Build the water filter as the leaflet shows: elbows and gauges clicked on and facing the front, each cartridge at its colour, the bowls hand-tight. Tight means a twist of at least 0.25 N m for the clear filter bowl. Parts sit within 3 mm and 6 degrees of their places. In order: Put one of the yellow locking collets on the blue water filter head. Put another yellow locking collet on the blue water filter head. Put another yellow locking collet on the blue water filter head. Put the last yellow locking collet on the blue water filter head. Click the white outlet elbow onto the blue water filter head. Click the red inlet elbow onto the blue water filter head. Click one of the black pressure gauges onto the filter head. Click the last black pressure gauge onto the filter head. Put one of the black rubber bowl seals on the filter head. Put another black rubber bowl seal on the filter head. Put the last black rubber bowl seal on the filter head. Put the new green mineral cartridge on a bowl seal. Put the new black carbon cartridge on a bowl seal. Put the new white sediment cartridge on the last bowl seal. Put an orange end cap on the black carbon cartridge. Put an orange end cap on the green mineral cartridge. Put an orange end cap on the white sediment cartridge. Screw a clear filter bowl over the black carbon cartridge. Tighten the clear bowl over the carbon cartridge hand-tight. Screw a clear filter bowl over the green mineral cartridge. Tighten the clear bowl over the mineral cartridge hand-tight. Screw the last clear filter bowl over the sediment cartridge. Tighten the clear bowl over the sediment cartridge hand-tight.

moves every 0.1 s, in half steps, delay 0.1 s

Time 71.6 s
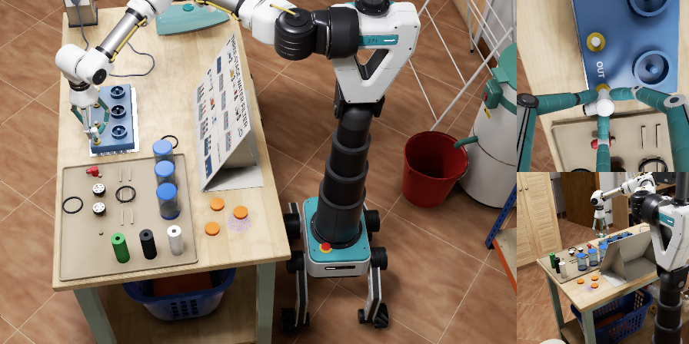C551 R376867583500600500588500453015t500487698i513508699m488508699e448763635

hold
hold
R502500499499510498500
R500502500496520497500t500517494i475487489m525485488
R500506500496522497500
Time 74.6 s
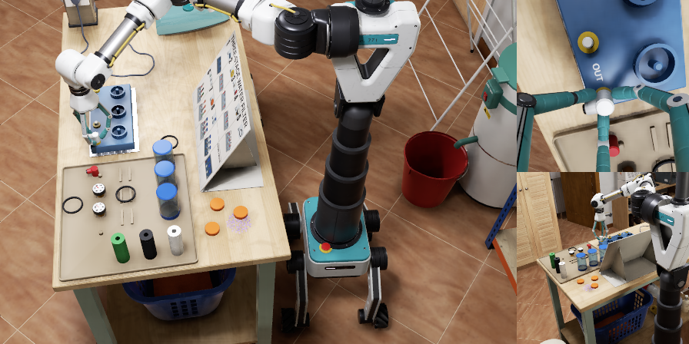C551 R376873583502600498582497443021t500484698i516509699m486509699e447766634

R504456498m494503500
R503444494
R505436475500506500500t500499500
R507436449501512502500
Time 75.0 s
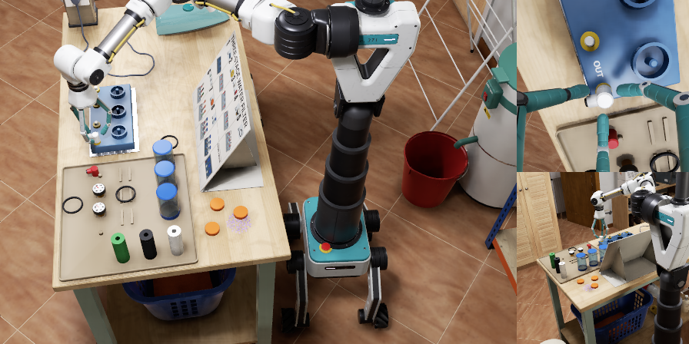C551 R375867582502600498582498443038t500474699i523513699m478513699e447764635

R511462413503520501500m499500500
R513498387504526503500e459506431
R513530383503526501500e452522417
R510548395503524501500
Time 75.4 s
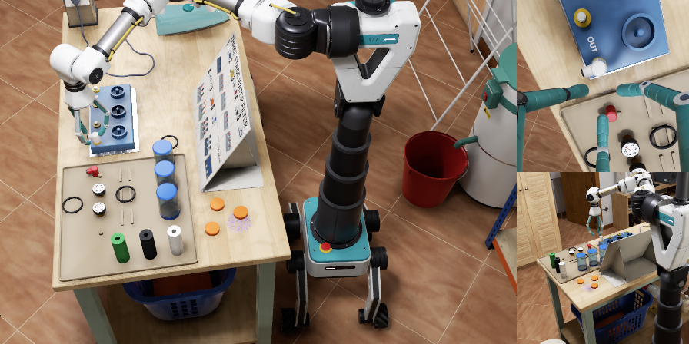C551 R376861572501600499577499436039t500474699i523513699m477513699e445761630

R508552426501516502500
R506548456501510502500
R505536479
R505524493
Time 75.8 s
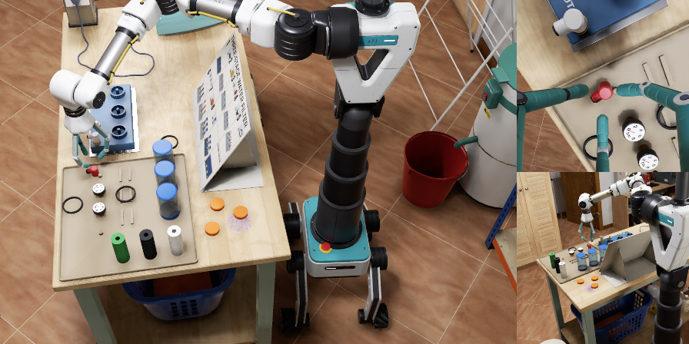C551 R377869558500600500569500428039t500474699i523513699m477513699e439764621

hold
R504504500
hold
hold
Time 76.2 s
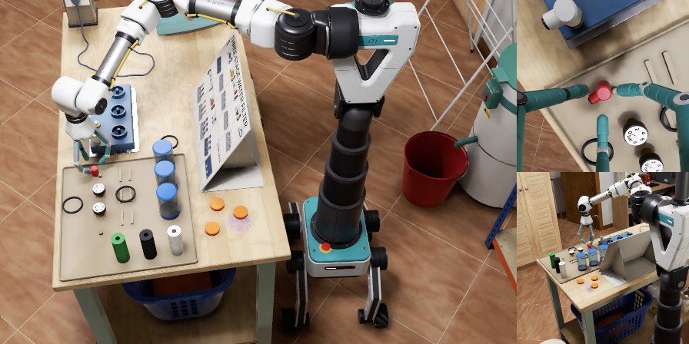C551 R377872557500600500569500427039t500474699i523513699m477513699e439765619

hold
hold
R503498501
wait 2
R503510501500502500500t500505500i496498500m504498500
R504522503
R504534503t500505500
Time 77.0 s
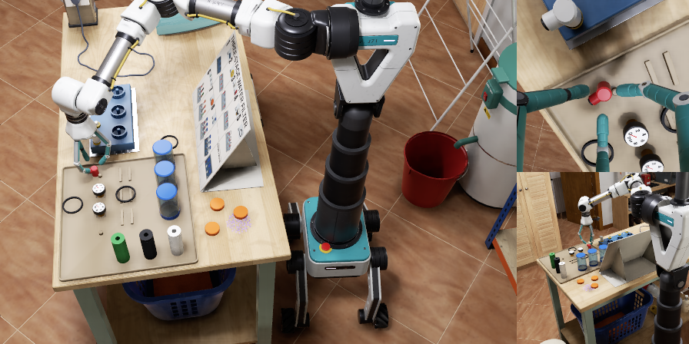C551 R377873557500600500568500427035t500477699i521512699m479512699e439765619

R503540501500502500500t500503499i497498499m504498499
R503536501t500509497i488493496m512493496
R504530498t500501500i499499500m501499500
R504520500t500505499i494496499m506497499e493514486
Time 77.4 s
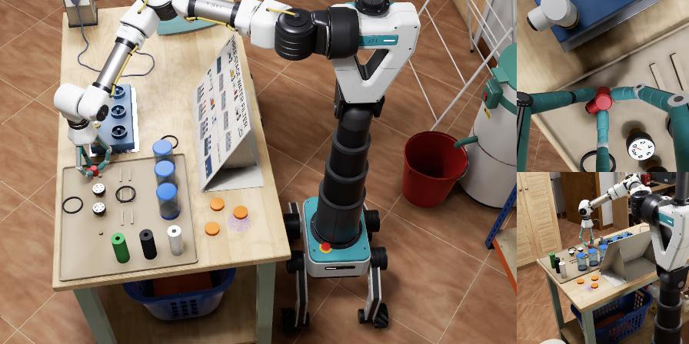C551 R377879557500600500568500426019t500484698i514508697m486508697e438766617

Rt500495502i505503502m495503502e495514487
R503506501i504502502
R503502501i505503502m495503502
Ri501501501m499501501
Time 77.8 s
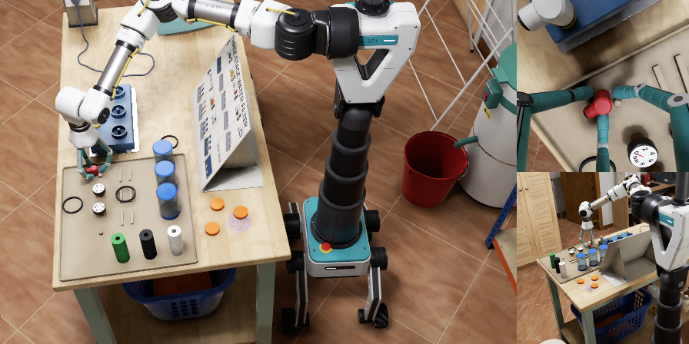C551 R377882557500600500568500426028t500479700i518510700m482510699e437767616

Rt500501500
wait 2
Rt500505500i494497500m505497500
Rt500505500
Rt500505500i495497500m505497500
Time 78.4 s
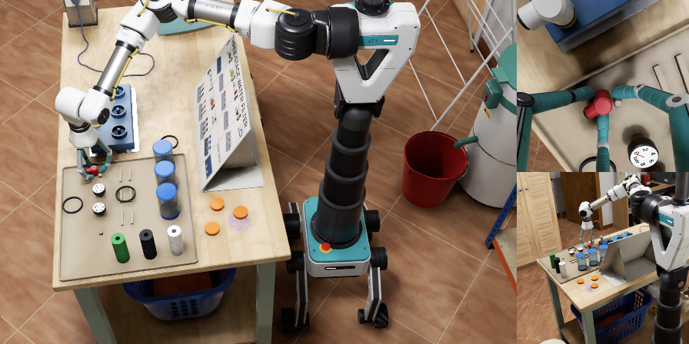C551 R377882557500600500568500426023t500482700i515509700m484509700e437767616

Rt500505498i493495497m507496497
Rt500513495i483490492m517490493
Rt500518493i477487489m522487490
R504494500t500516494i479488491m520488491
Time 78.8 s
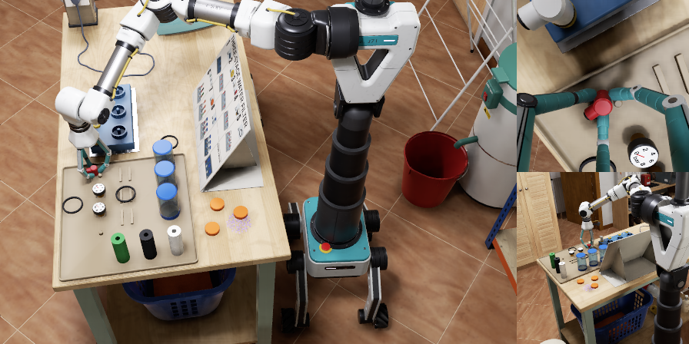C551 R377882557500600500568500426016t500485699i512507699m487508699e437767616

R504490500t500517494i477487490m523487490
R503482501t500518494i476486489m524486489
R503472501t500518493i475485488m525485488
R504460503
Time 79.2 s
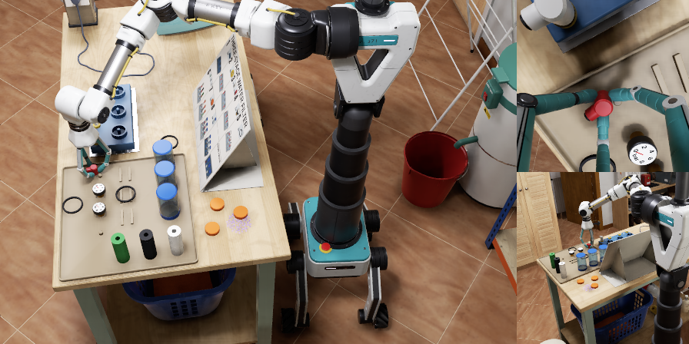C551 R377881557500600500568500426015t500486698i512508699m488508699e438767617

R503444505
R500428518500502500500t500519493i474485488m526485488
R497410538t500520493i473484487m527484487e517488536
R494406571500504500500
